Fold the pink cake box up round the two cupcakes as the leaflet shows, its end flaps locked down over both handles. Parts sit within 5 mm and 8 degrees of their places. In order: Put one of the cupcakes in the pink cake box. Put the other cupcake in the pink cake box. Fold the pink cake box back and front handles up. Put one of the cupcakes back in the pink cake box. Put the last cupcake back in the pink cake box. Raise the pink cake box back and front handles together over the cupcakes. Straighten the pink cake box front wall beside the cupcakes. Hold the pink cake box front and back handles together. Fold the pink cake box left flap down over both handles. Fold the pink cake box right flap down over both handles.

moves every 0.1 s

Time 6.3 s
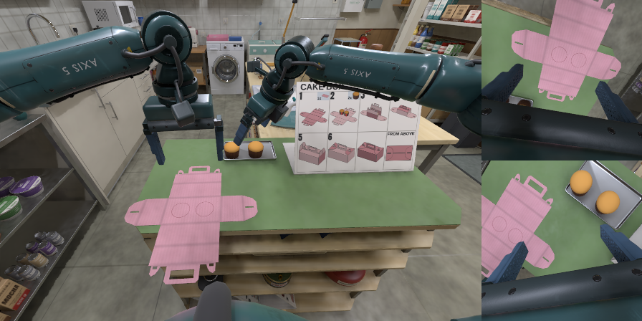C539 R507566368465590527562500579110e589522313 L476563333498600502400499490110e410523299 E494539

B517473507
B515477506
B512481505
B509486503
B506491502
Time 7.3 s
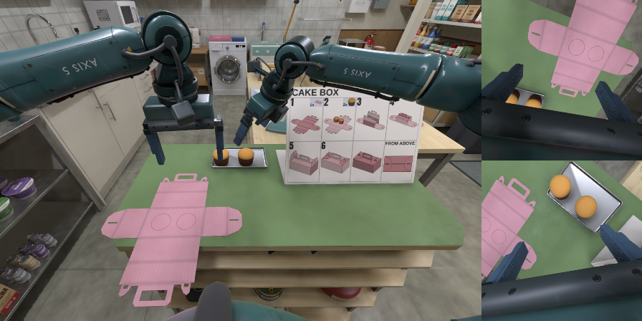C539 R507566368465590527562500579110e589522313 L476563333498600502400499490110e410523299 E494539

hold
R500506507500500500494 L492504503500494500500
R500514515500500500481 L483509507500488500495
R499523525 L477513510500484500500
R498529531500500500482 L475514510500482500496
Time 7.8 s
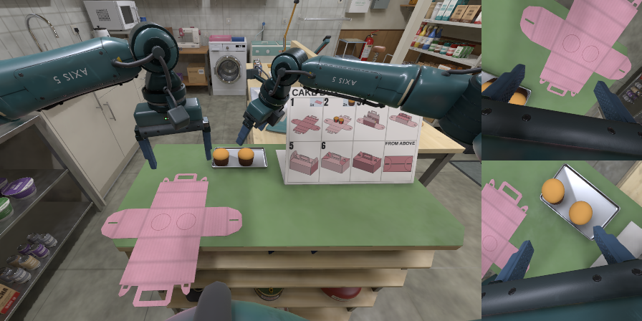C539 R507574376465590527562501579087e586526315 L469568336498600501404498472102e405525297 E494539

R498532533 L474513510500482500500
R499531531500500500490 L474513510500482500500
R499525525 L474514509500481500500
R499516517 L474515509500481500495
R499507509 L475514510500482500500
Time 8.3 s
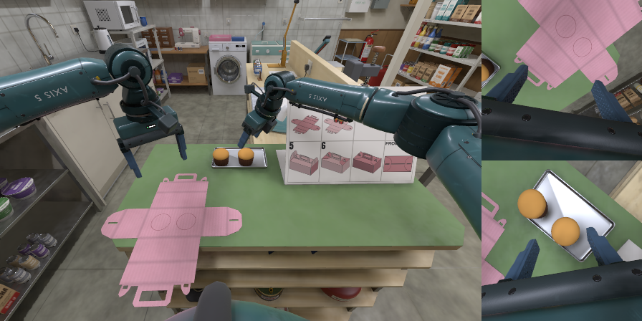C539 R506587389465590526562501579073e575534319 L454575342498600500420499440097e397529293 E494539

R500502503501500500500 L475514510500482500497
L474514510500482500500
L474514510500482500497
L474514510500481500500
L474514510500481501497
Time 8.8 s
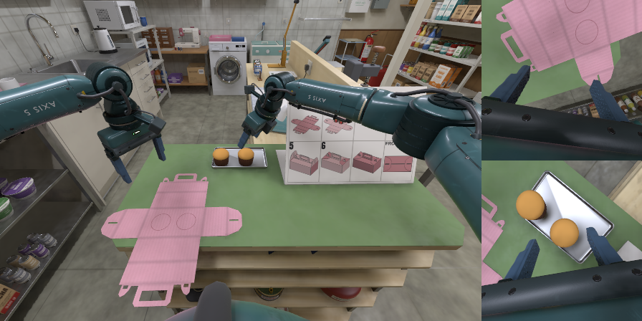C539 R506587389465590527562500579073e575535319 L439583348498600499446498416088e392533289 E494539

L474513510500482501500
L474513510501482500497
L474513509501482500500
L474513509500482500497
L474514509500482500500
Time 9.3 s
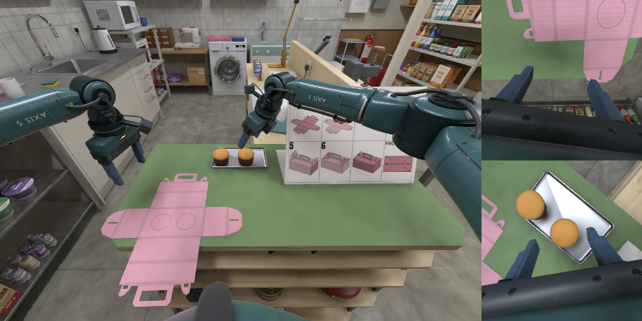C539 R506587389465590527562500579073e575535319 L425591353498600499479498402082e389536286 E494539

L473514509500482500500
L477512508500484500500
L483510507500487500500
L491506504500493501500
L498502501501498501503
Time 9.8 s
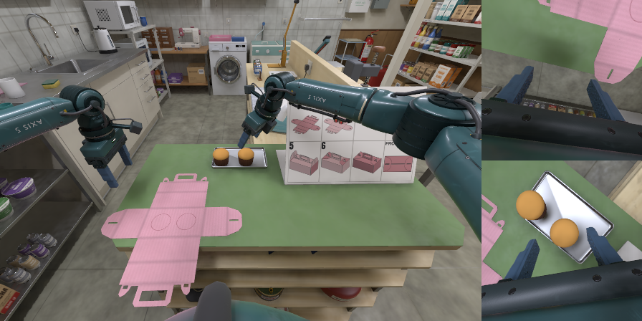C539 R506587389465590527562500579073e575535319 L415596357498600498501498400083e388539285 E494539

L500500500
L500499500500500500495
hold
hold
L500500500
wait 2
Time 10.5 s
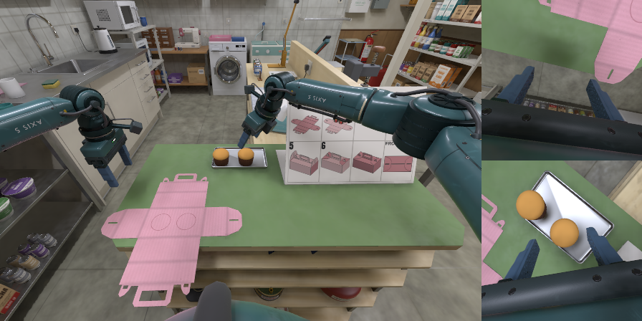C539 R506587389465590527562500579073e575535319 L415596357498600498501498400080e388539285 E494539

R498508501
R496517503
R495526505
R495531505
R495530504
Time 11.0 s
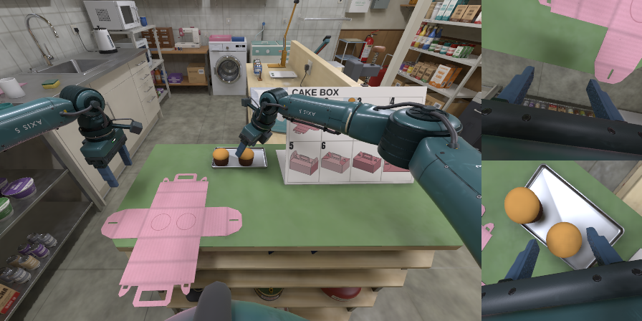C539 R504599391465590526562501579073e571540320 L415596357498600498501498400080e388539285 E494539

R497525504
R498519503
R499516502
R499509501
hold
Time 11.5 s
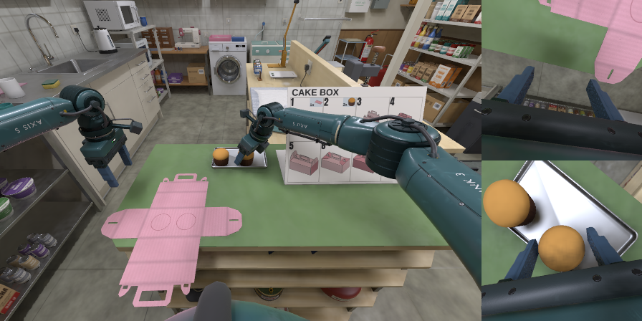C539 R503607392465590527562500579073e568546320 L415596357498600498501498400080e388539285 E494539

hold
R500500500500500500482
hold
hold
hold
R500498500
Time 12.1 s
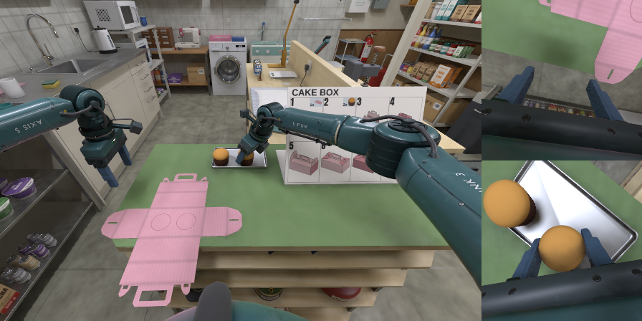C539 R503607392465590527562500579058e568546320 L415596357498600498501498400080e388539285 E494539

R501489500
R501478500
R501466499
R501459499
R500464500
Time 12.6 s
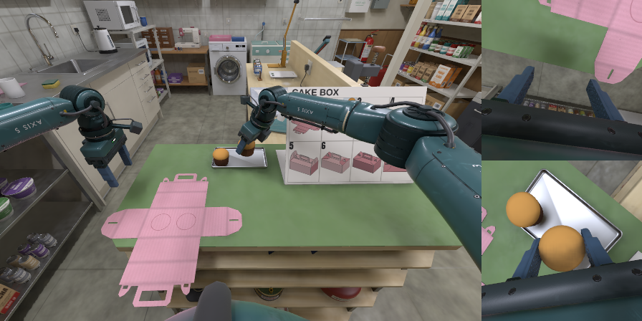C539 R503594392465590527562500579057e570539320 L415596357498600498501498400080e388539285 E494539

R499476500
R499488500
hold
hold
hold
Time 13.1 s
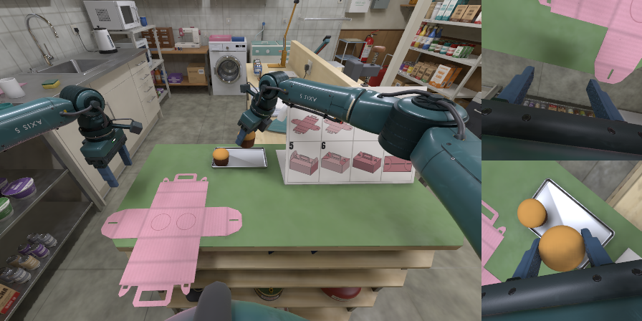C539 R503587392465590527562500579057e570536320 L415596357498600498501498400080e388539285 E494539

R492500492499499500500
R484500483500497500500
R475501474500495500500
R469502468500494500500e496494501
R464502463500494500500 Le499497500
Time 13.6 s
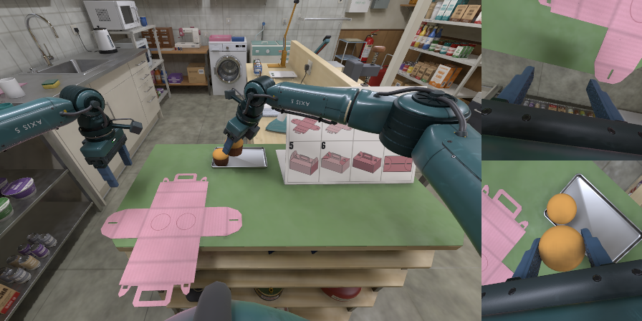C539 R491588379463590524555500583057e570534320 L415596357498600498501498400080e388539285 E494539

R462502461500493500500
R463503461500493500500
R463503461500493500500
R463501460499493500500
R463500460499493500500
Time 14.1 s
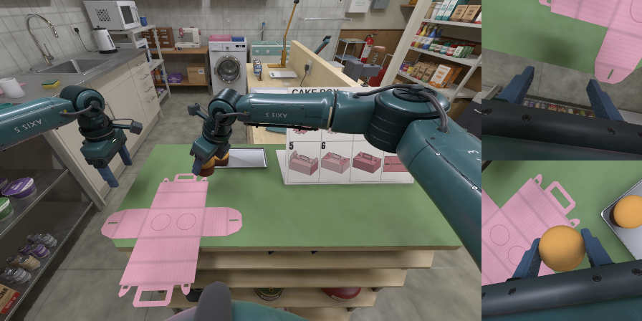C539 R470589358461590518544501590057e562533321 L415596357498600498501498400080e388538285 E494539

R463499460500493501500
R464500461500493501500
R465505461500493500500
R466511462500493500500
R469521467500495500500
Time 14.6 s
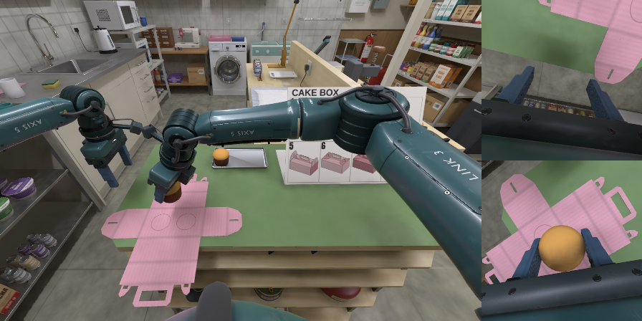C539 R451593336458590513532501595057e549533321 L415596357498600498501498400080e388538285 E494539

R475528474
R483527482
R490520489
R496511495
hold
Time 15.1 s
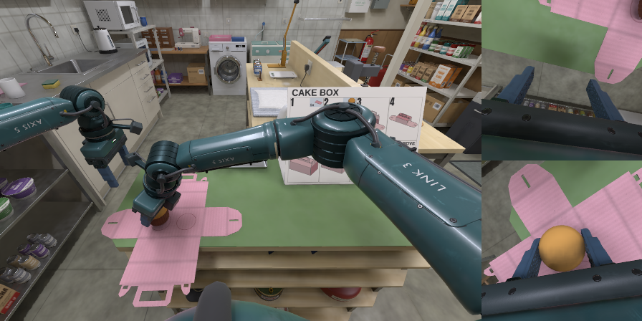C539 R444603329458590513531501595057e540538319 L415596357498600498501498400080e388538285 E494539

hold
hold
R500504500
R499509499500499500500
R499510499
R500509500500500500519
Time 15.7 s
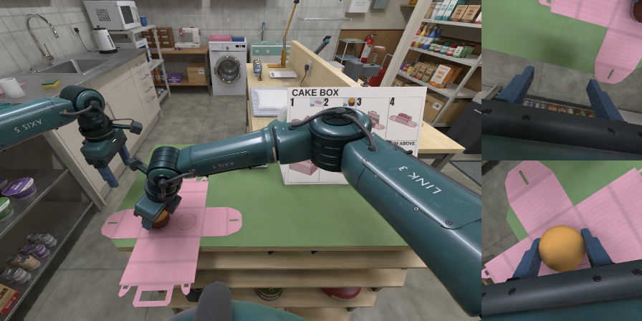C539 R444607329458590513531501595058e539540319 L415596357498600498501498400080e388538285 E494539

hold
hold
R500500500
hold
hold
R501492501e501491501
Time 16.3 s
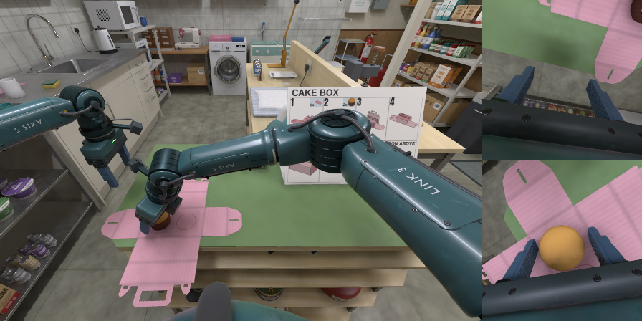C539 R444607329458590513531501595076e539541319 L415596357498600498501498400080e388538285 E494539

R503481503
R506471508
R510466515500501500503
R517473525501504501500
R523484534501506503500
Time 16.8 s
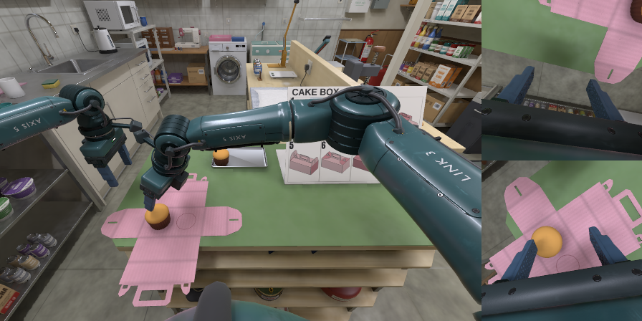C539 R450592338458589515534500594079e545532320 L415595357498600498501499400080e388538285 E494539

R526492539502507504496
R527496541502507503495
R527497541502507503500
R527497542502507503500
R528496541502507503500
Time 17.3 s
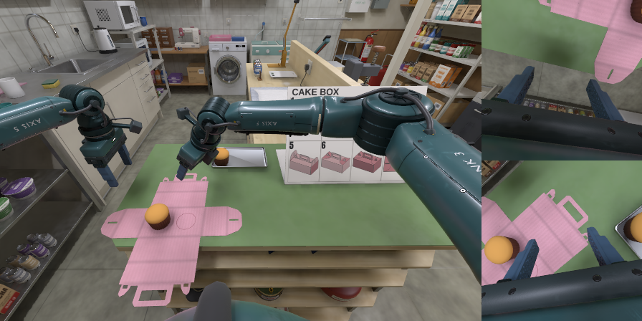C539 R465590360455586524547500588074e558534321 L415595357498600498501498400080e388538285 E494539

R529495541501507503500
R528494540501507503500
R528495539502507503503
R526496537502507503500
R524496535502507503496
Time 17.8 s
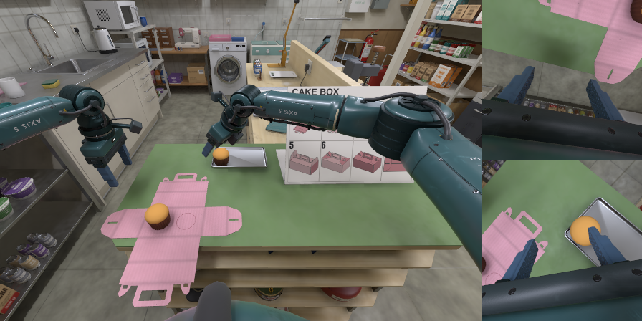C539 R480587382453582532558501582077e566536321 L415595357498600498501498400080e388538285 E494539

R518497526502505502500
R513498518501503501500
R506499509
R501499503500501500500
hold
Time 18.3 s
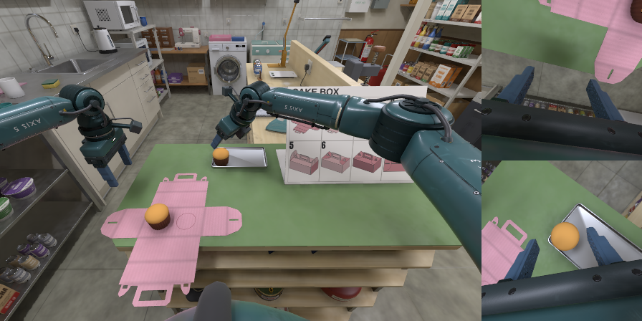C539 R485586389453581535561501579073e567537321 L415595357498600498501498400080e388538285 E494539

R500500500
hold
hold
R498507501
R495516503
R492526505501500500500
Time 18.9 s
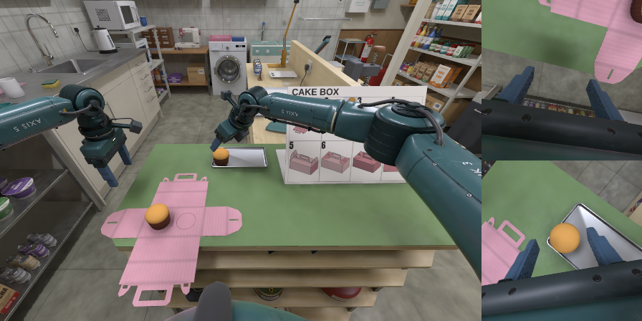C539 R483591389454581536561501579073e565539321 L415595357498600498501498400080e388538285 E494539

R491532505
R492530505
R494524505
R495519504
R497515503
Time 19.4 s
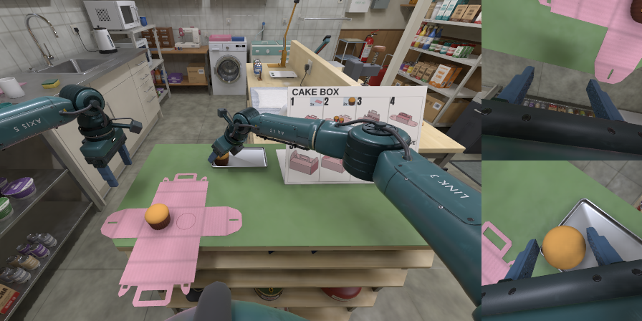C539 R480605392454581536561500579073e558548321 L415595357498600498501498400080e388538285 E494539

R498508502
R500503500
hold
R501500500500500500482
hold
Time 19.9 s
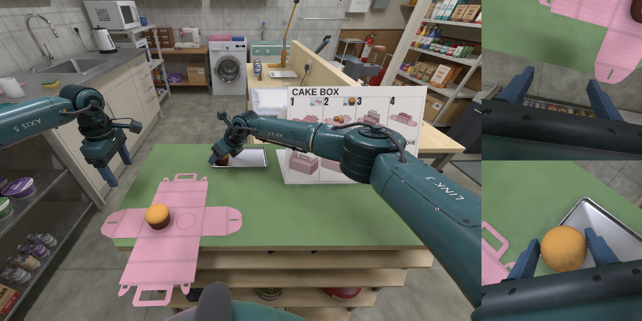C539 R480606392453581536561500579063e557549321 L415595357498600498501498400080e388538285 E494539

hold
hold
R500499500
R500494500
R500487500
R500481501
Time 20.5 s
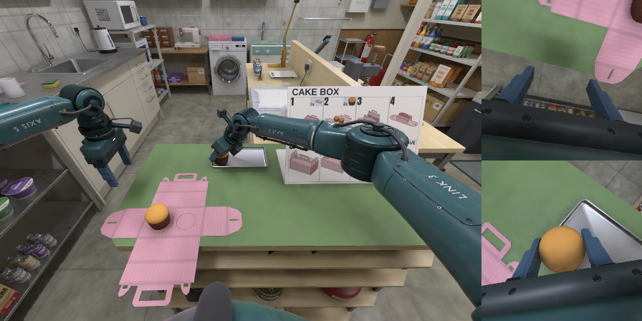C539 R480604392454581536562500579058e558547321 L415595357498600498501498400080e388538285 E494539

R500478501
R500481500
R500486499
R499492500
hold
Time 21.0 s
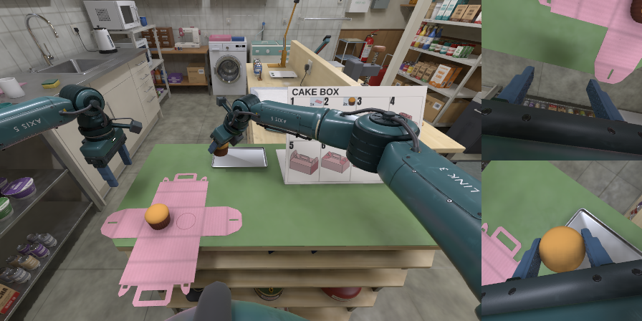C539 R480595392454581536561500579058e559543321 L415595357498600498501498400080e388538285 E494539

hold
hold
R497501490500499500500
R494501478500498500500e512493500
R491500467500497500500e516489499
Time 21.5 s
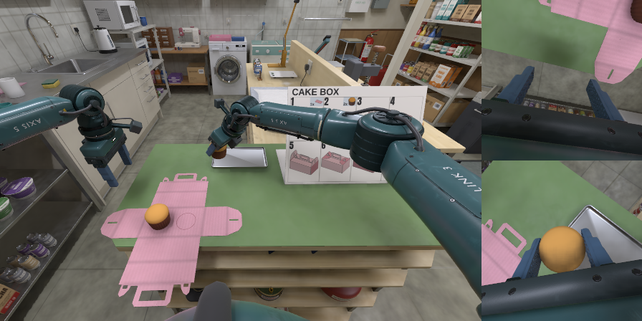C539 R478596388453581535560500580058e561542321 L415595357498600498501498400080e388538285 E494539

R488500457500495500500
R486501451500494500500
R484502450500494500500
R484501450499495500500
R485502450499495500500
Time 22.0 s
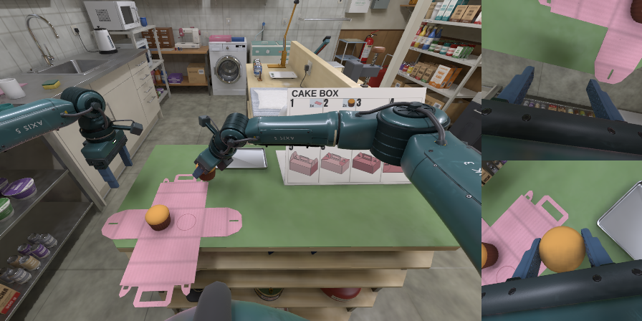C539 R470597362450581531552500585058e567539321 L415596357498600498501498400080e388539285 E494539

R485503451500494500500
R484503451500494500500e493497501
R484506453499495500500e490498501
R486509457499497500500
R489511468500498500500
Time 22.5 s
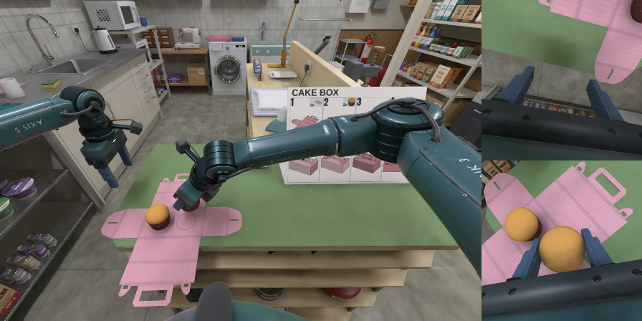C539 R462599336447581526545500590058e564538321 L415596357498600498501498400080e388538285 E494539

R492509479
R496506489
hold
hold
hold
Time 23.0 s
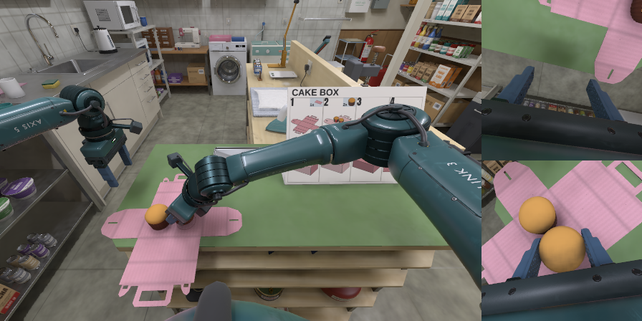C539 R460602330447581526544500590058e561540321 L415596357498600498501498400080e388538285 E494539

R501507500499500500500
R501514500
R501514501
R500510500500500500519
R500505499
